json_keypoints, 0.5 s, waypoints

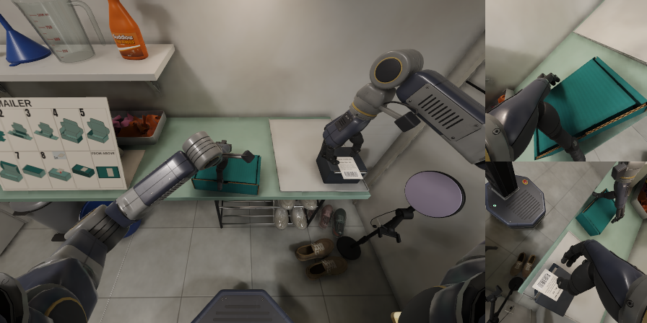R 474 -284 166, 5 -44 -89, -4 89 -45, 30, tips 15 24 124, 24 69 125, 6 69 125, -10 41 66, -21 39 60. L 521 61 48, 0 0 -100, -99 11 0, 96, tips 15 36 106, 21 -130 107, 4 -131 108, -12 -131 105, -31 -125 83. Base. Head 0 49. Camera 112 -1 560, 66 0 -75, 0 -100 0
{"right": {"points": [468.0, -230.8, 273.5, 474.8, -306.5, 177.3, 472.7, -261.7, 154.9], "thumb": [15.0, 24.1, 123.9], "index": [23.5, 69.0, 125.1], "middle": [6.1, 69.4, 125.4], "ring": [-9.7, 40.6, 66.3], "little": [-21.3, 39.4, 59.9]}, "left": {"points": [521.0, 61.5, 168.3, 463.7, 67.7, 48.2, 579.1, 55.2, 48.5], "thumb": [15.2, 36.1, 106.2], "index": [21.3, -129.7, 106.9], "middle": [4.5, -130.6, 108.1], "ring": [-12.1, -130.5, 104.7], "little": [-30.8, -125.2, 83.2]}, "base": [0.0, 0.0, 0.000], "head": [-0.001, 0.851]}

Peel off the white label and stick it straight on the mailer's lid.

{"right": {"points": [430.0, -265.9, 266.5, 477.9, -330.5, 174.0, 452.5, -295.0, 149.6], "thumb": [15.1, 24.0, 123.9], "index": [23.5, 69.2, 125.1], "middle": [6.0, 68.9, 124.7], "ring": [-9.6, 40.6, 65.5], "little": [-21.5, 39.4, 59.6]}, "left": {"points": [521.0, 61.7, 168.3, 463.7, 67.8, 48.1, 579.0, 55.3, 48.4], "thumb": [14.9, 35.9, 106.2], "index": [21.3, -129.8, 106.8], "middle": [4.5, -130.8, 108.0], "ring": [-12.1, -130.7, 104.6], "little": [-30.8, -125.2, 83.1]}, "base": [-0.1, 0.1, 0.000]}
